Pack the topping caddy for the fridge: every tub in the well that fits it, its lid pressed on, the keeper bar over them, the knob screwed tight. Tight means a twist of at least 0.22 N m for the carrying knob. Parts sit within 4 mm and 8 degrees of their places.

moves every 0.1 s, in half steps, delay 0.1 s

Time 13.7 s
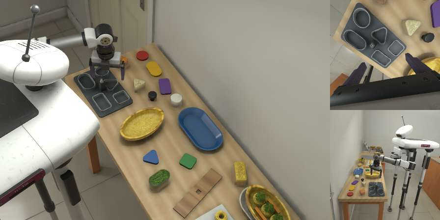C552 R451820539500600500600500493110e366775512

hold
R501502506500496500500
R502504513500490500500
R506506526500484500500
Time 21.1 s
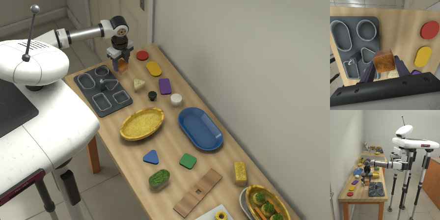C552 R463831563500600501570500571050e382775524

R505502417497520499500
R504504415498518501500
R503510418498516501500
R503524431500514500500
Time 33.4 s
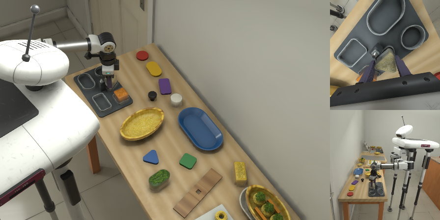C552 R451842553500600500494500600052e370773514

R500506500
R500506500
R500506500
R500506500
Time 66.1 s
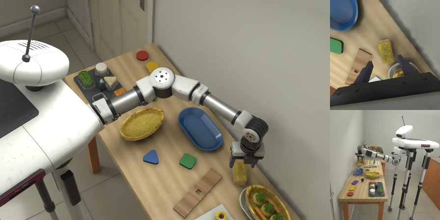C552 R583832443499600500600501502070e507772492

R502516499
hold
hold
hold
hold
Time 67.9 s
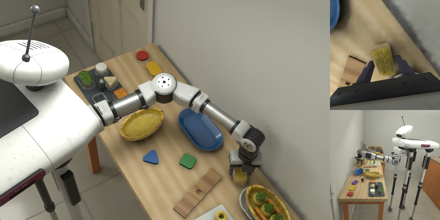C552 R584846444500600500600500501063e508780492

R500500500500500500470
hold
hold
hold
hold
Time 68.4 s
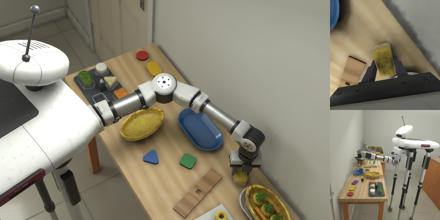C552 R584847444500600500600500500044e508780492

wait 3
R498490501
R498480501
R498462501
R496448502
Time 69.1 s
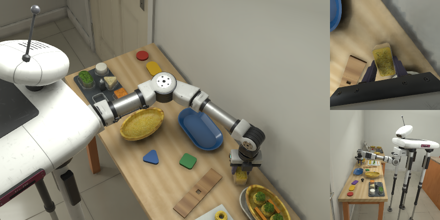C552 R584845444500600500600500501043e508779492

R492432502498500501500
R482424505498498501500
R459434521500496500500
R437454539500492500500
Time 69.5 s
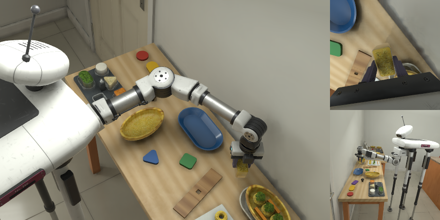C552 R582831445500600500600500501043e506772494

R424474554500490500500
R420488558498490501500
R415496558499490503500
R411498558501490502500
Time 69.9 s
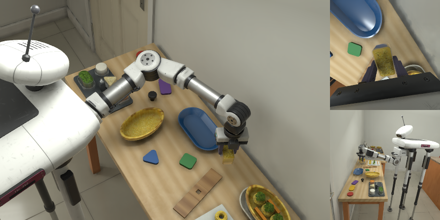C552 R567824455501600500600499508043e493766508

R408498558501490502500
R407498556499490503500
R411500554498490501500
R413498553500488500500
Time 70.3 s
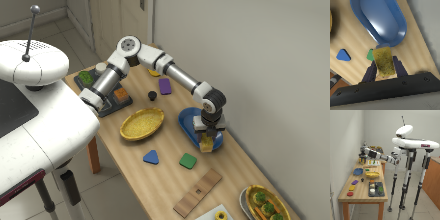C552 R547824468500600500599500515043e475763522

R413496553501488502500
R413496553499490503500e400488533
R413498555499490503500
R414498557500490500500
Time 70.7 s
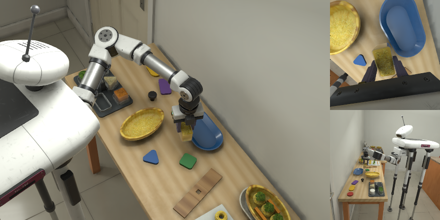C552 R528823479500600500597500523043e453761531

R414500557500490500500
R414500557500490500500
R413500559499488503500
R413500559499488503500
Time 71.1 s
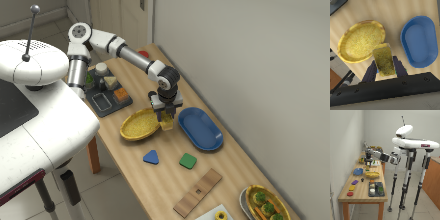C552 R509823491501600500595499530043e429761534

R416498556501490502500
R419498552500490500500
R415498549500490500500
R411500550501490502500
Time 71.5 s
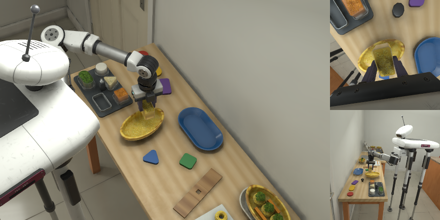C552 R491823504500600500592500538043e404765532

R411502550501490502500
R413504549500488500500
R413504549500488500500
R410504548501490502500
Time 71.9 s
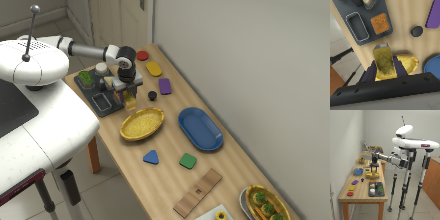C552 R471823514501600500589500546043e381770522

R412504547501490502500
R417510544500490500500
R431532537501492502500
R448554526501494502500
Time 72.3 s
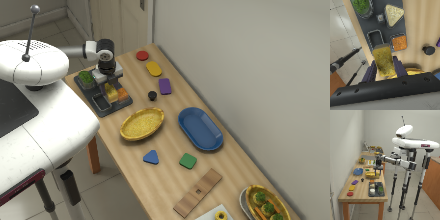C552 R452825524501600500585500552043e363776509

R472560512
R492554502
R499540498
R500524500
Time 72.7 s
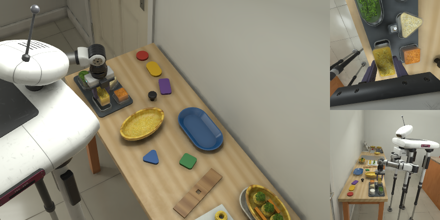C552 R445837528500600500584500555043e358783504

R500510500
hold
R500500500
hold
hold
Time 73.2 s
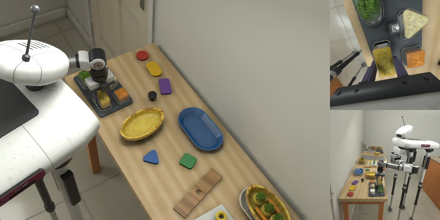C552 R445840528500600500584500555043e358785504

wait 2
R498500501
hold
R498500501500498500500
R498502501
hold
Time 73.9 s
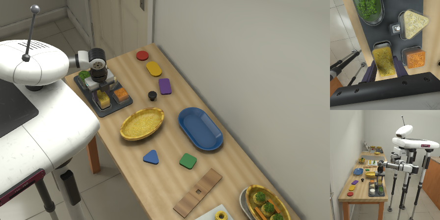C552 R444841528500600500583500555043e357785503

R500502500
R500504500
R500504500
R500504500
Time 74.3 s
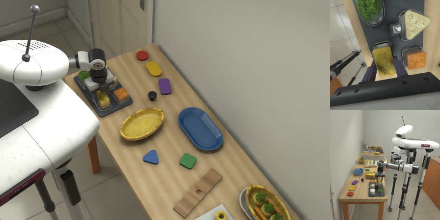C552 R444841528500600500583500555043e357785503

R500506500
R501508502
R501506502
R500504500
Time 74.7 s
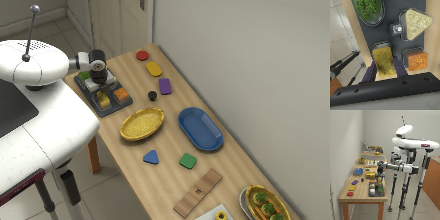C552 R444843528500600500583500555043e357786503

R500504500
R500504500
R500504500
hold
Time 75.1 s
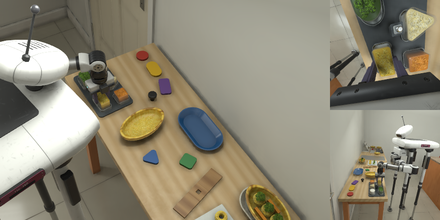C552 R444844528500600500583500555043e357787503

R500502500
R498502501
R499502503
R501504502
hold
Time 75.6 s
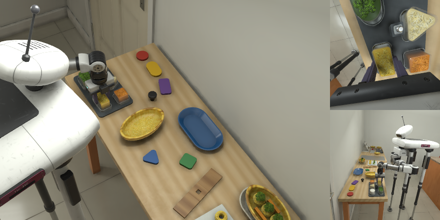C552 R444845528500600500583500555043e357787503

R500506500
hold
R500500500
hold
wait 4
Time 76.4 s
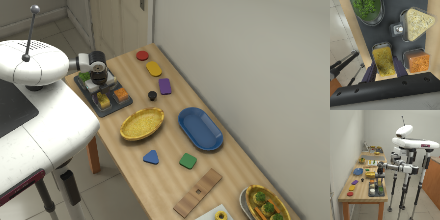C552 R444845528500600500583500555043e357787503

R500500500498500501514
R500500500498500501512
hold
hold
hold
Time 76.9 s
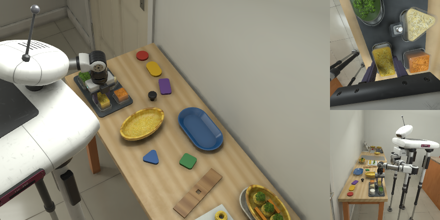C552 R444844528499600500583501555043e358787504

hold
hold
hold
R500490500
R502478499
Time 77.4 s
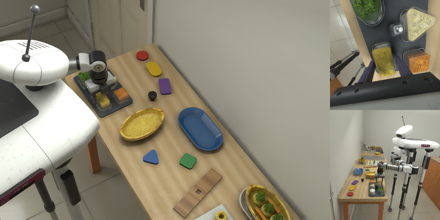C552 R444844528499600499583501555055e358787504

R502462499
R505448502
R526448512502506499500
R551460526502510499505
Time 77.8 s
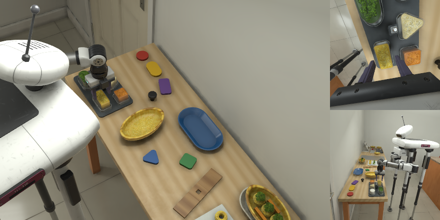C552 R445835529500600500584500555055e358783504

R571482534500512500500
R582500535500516500504
R584504534500516500500
R584502534500516500500
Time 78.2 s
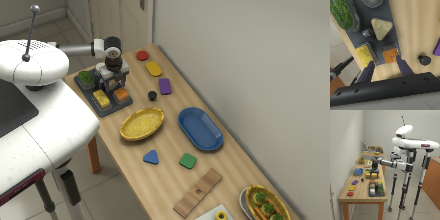C552 R461832536500600500589500546060e371779517

R583502536500516500500
R583502536501514497503
R585502531501514497500
R586502528502516499504
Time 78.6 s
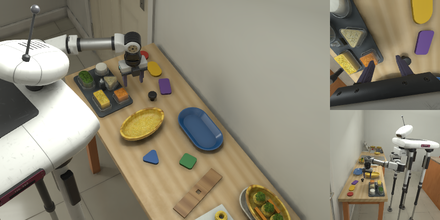C552 R480832544500600500594500535059e388779529

R590502531502516499500
R591502535502516499500
R589508534500514500500
R583518532500514500500
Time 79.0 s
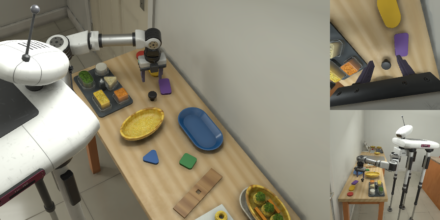C552 R499833551500600500597500524063e408779536

R566540525502512499500
R545558518502510499506
R523564511
R508558503
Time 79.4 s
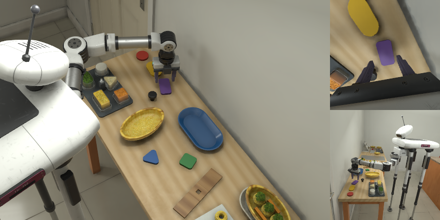C552 R512842555499600500599501516063e423783539

R500542500
R499526503501500497497
R499514503
R498504501500500500500
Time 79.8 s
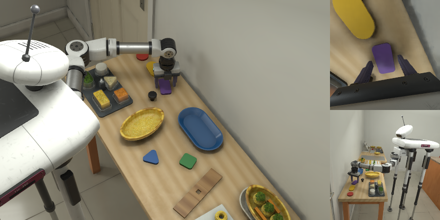C552 R512850556500600500599500516069e424788539

R500500500
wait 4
R500502500
R499504503
R499506503
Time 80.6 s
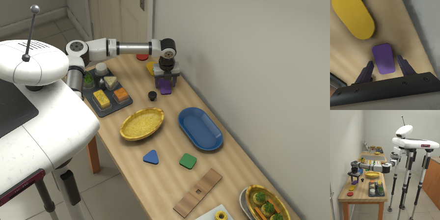C552 R512851556500600500599500516066e424788539

R499506503
R501506502
R500504500
hold
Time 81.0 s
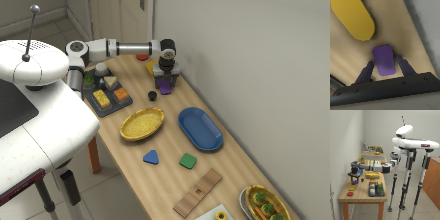C552 R512852556500600500599500516066e424789539

R498502501
hold
R499502503
R500502500
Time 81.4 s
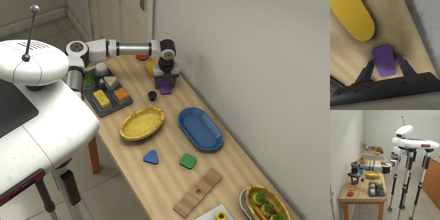C552 R512853556500600500599500516066e423789539

R500504500
R500506500
R500500500
hold
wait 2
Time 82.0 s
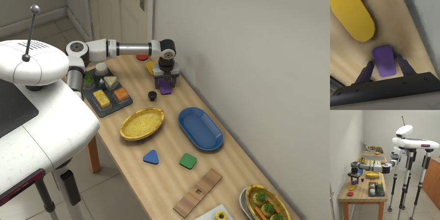C552 R512853557500600500599500516066e424789539

hold
hold
hold
R500498500500500500469
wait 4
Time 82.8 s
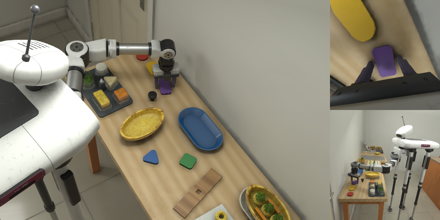C552 R512852557500600500599500516066e423789539

hold
hold
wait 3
R499492498
R499482498
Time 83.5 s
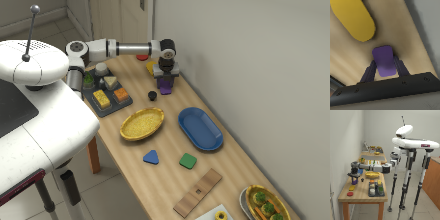C552 R512852557500600500599500516049e423789539

R500466500
R500454500
R493440499500498500500
R480432496500494500500
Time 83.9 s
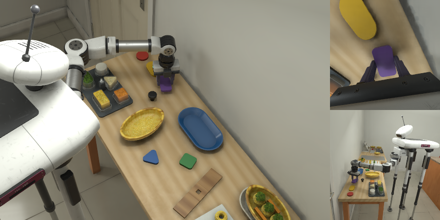C552 R512846556500600500599500516049e423785539

R457438486500490500500
R436452474500488500500
R421472468498486501500
R415488465498486501500
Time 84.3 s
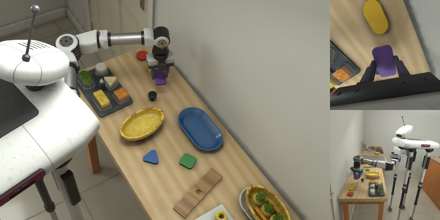C552 R503833553501600501598499522049e414778537

R412498464498486501500
R411500462498484501500
R411498462498484501500
R410498465498484501500
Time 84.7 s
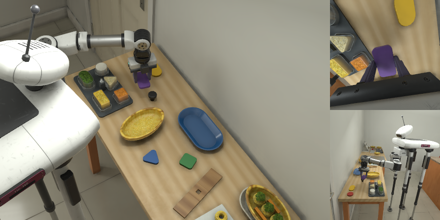C552 R484831545500600500594499533049e395777531

R410500465498484501500
R412500464498486501500
R412500464500486500500
R412502464500484500500
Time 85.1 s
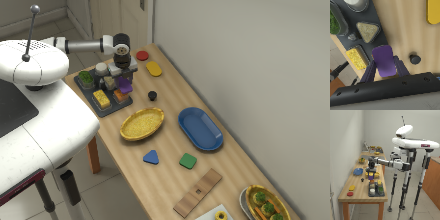C552 R465831537500600500590500544049e376777521

R418504465498484501500
R426508468498486501500
R449522479
R470536490499496503500
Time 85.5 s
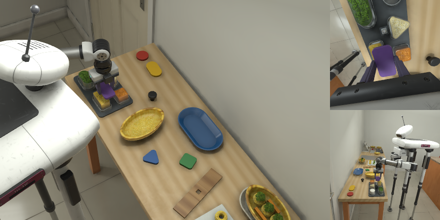C552 R447831530501600500584499554049e360778506

R487534497e492524493
R496524502500498500500
hold
R500502500
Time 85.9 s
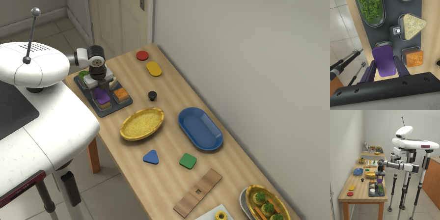C552 R443838529500600500583500555049e357783502

R500502500
hold
hold
hold
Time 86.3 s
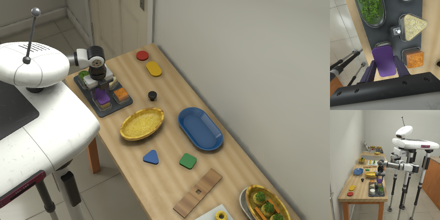C552 R443839529500600500583500556049e357783502

R503500501
R504502503
hold
R501502502
R501502502
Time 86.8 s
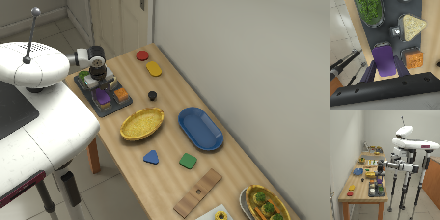C552 R444839529500600500583500556049e357783503

R501504502
hold
R500502500
hold
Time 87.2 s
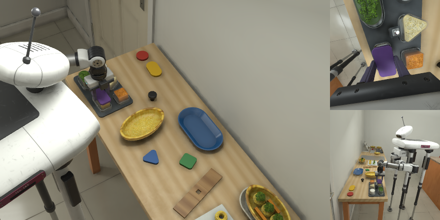C552 R444840529500600500583500556049e357784503

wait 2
R502500499
R501500497500502500500
R501502497
hold
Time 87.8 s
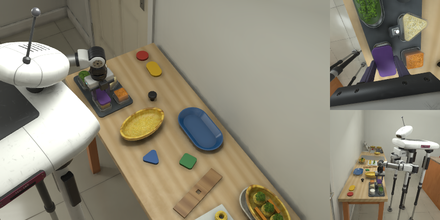C552 R444840529500600500584500555049e357784503

R500502500
hold
R500504500
hold
R500504500
hold
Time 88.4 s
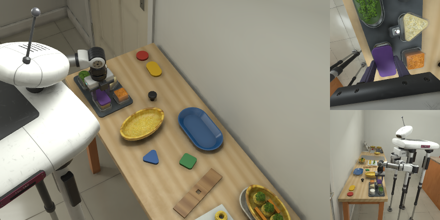C552 R444840529500600500584500555049e357784503

R500502500
R500504500
hold
hold
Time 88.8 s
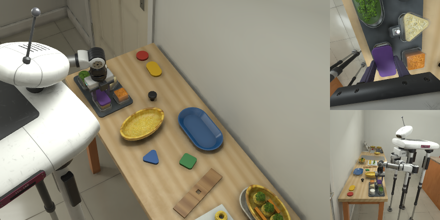C552 R444841529500600500584500555049e357784503

hold
R502502499
hold
R500500500
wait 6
R502504499
R502510499
R500514500
R500516500
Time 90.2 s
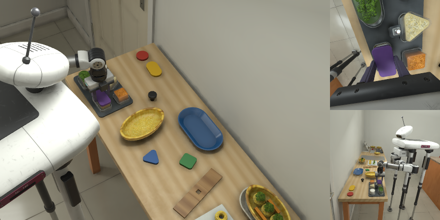C552 R444841529500600500584500555049e357785503

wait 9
R500504500
R500506500500500500514
R502506499500500500511
hold
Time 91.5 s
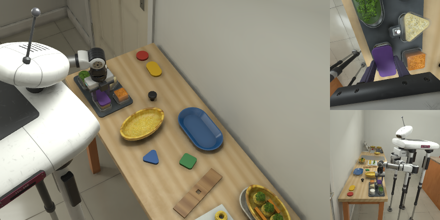C552 R444841529500600500584500555049e357785503

hold
hold
hold
hold
hold
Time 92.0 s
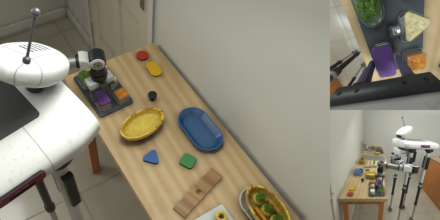C552 R444842529500600500584500555060e357785503

R500490500
R499478498
R502460499
R509448504500500500505
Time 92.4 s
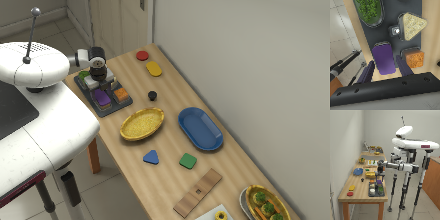C552 R444839529500600500584500555060e357784503

R530456528
R551474553500502500503
R563490562500504500500
R565498561500504500505
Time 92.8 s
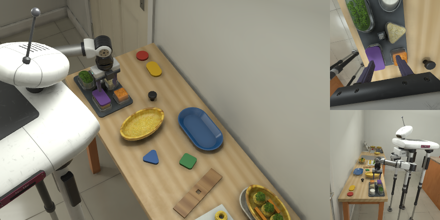C552 R452830537500600500584500554065e364779509

R565500561500504500500
R566500563
R570502568502504499500
R574504570502504499503
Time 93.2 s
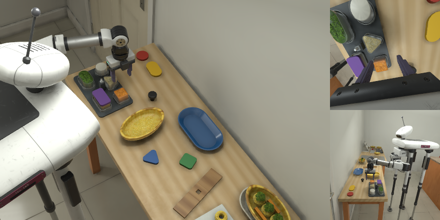C552 R466830550500600499586501552065e378778522

R571504570502504499500
R567506567502504499500
R566502568502504499500
R566500570502504499503
